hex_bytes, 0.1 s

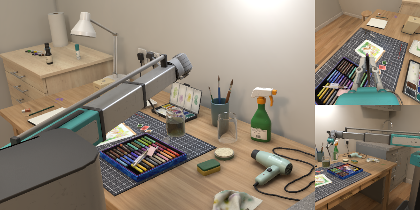R -105 579 1623, -82 49 30, 35 1 94, 6. Camera 826, -3 38 92, 100 7 0

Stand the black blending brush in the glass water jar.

82D87E75B77C893840FFF
